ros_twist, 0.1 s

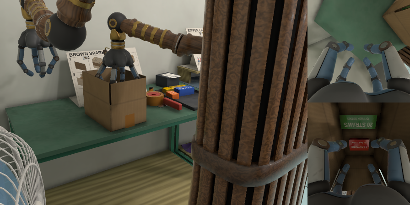R 547 27 955, 3 1 -100, -72 -70 -3, 102, tips 0 -61 178, 62 0 178, 0 61 179, -61 0 179. L 744 293 1033, 7 -2 -100, -9 -100 1, 50, tips 0 35 179, 35 0 179, 0 -35 179, -35 0 179. Base. Camera -439 622 1296, 73 -59 -33, -63 -78 1

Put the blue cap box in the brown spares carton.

right_twist: {linear: {x: 0.002, y: -0.028, z: 0.265}, angular: {x: 0.11, y: -0.30, z: -0.03}}
right_gripper: {position: 0.103}
right_thumb: {thumb_x: 0.000, thumb_y: 0.000, thumb_z: 0.000}
right_index: {index_x: 0.000, index_y: 0.000, index_z: 0.000}
right_middle: {middle_x: 0.000, middle_y: 0.000, middle_z: 0.000}
right_ring: {ring_x: 0.000, ring_y: 0.000, ring_z: 0.000}
left_twist: {linear: {x: 0.000, y: 0.000, z: 0.000}, angular: {x: 0.00, y: 0.00, z: 0.00}}
left_gripper: {position: 0.051}
left_thumb: {thumb_x: 0.000, thumb_y: 0.000, thumb_z: 0.000}
left_index: {index_x: 0.000, index_y: 0.000, index_z: 0.000}
left_middle: {middle_x: 0.000, middle_y: 0.000, middle_z: 0.000}
left_ring: {ring_x: 0.000, ring_y: 0.000, ring_z: 0.000}
cmd_vel: {linear: {x: 0.000, y: 0.000}, angular: {z: 0.00}}
